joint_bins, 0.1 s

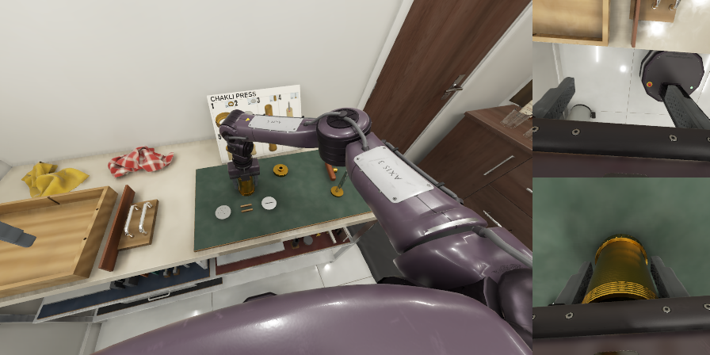R joints 88 3 -108 55 -74 8 143, 571 -23 50, 0 0 -100, 1 -100 0, 69. L joints 16 123 -12 113 -83 31 107, 341 472 292, 0 0 -100, 0 -100 0, 110. Torso joints 804. Base. Head -12 51. Camera 130 -13 632, 61 -13 -78, -21 -98 0

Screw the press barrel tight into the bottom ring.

128 128 128 128 128 128 128 175 128 128 128 128 128 128 128 255 128 128 128 128 128 128
